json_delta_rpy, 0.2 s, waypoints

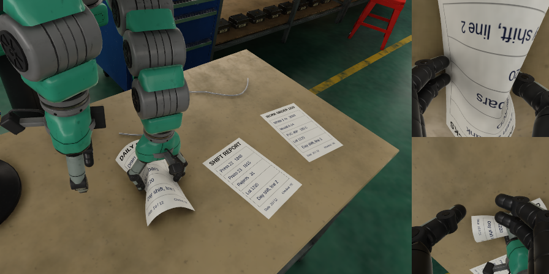R 776 -225 171, 0 0 -100, -85 53 0, 33, tips 0 -26 146, 12 25 147, -12 25 147. L 786 -63 18, 1 0 -100, -32 -95 -1, 65, tips 0 38 147, 12 -44 148, -12 -44 148. Camera 1099 -373 602, -39 60 -70, 74 66 14

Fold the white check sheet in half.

{"right": {"position": {"x": 0.1, "y": -0.1, "z": 0.0}, "thumb": {"thumb_x": 0.0, "thumb_y": -0.5, "thumb_z": 0.5}, "index": {"index_x": 0.0, "index_y": -0.3, "index_z": -0.5}, "middle": {"middle_x": 0.0, "middle_y": -0.1, "middle_z": 0.0}}, "left": {"position": {"x": -1.2, "y": -0.2, "z": -5.0}, "rotation": {"roll": -0.1, "pitch": 0.3, "yaw": 0.0}, "grip": 0.54, "thumb": {"thumb_x": 0.0, "thumb_y": 3.7, "thumb_z": -1.5}, "index": {"index_x": 0.0, "index_y": 0.1, "index_z": -1.2}, "middle": {"middle_x": 0.0, "middle_y": 0.6, "middle_z": -1.3}}}
